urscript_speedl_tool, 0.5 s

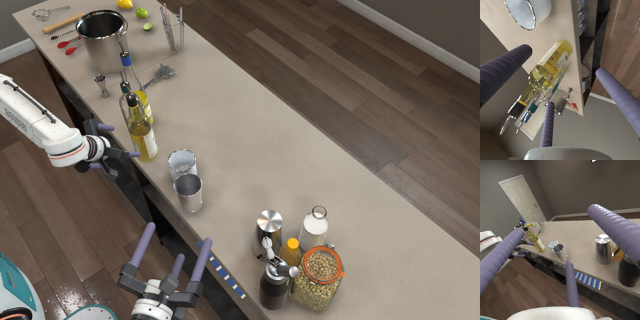R -122 752 356, 24 7 97, 88 -44 -19, 116. L -365 957 757, 22 78 59, -66 56 -50, 116. Camera 1159, 0 80 60, 100 0 0

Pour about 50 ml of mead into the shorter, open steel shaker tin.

speedl(in_tool([0.000, 0.000, 0.000, 0.00, 0.00, 0.00]), a=5) # right
rq_move(0) # right
speedl(in_tool([0.041, -0.005, 0.053, 0.02, -0.49, 0.50]), a=5) # left
rq_move(0) # left
